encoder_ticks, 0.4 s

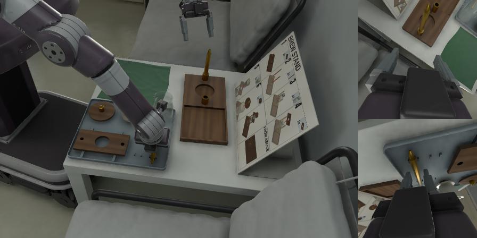R joints -3 64 46 32 34 48 54, 510 -75 34, -10 41 -91, -97 -23 1, 32. L joints 43 51 41 50 50 53 -131, 495 405 138, 39 -48 -79, -78 -63 0, 94. Torso joints 477. Base. Camera 743 -652 844, -18 65 -74, 94 34 6
2018,2778,2575,2414,2435,2591,2663,32,2536,2630,2518,2616,2618,2654,559,94,477,0,0,2048

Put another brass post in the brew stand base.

2015,2806,2564,2401,2439,2585,2661,32,2536,2631,2518,2616,2618,2654,559,94,477,0,0,2048
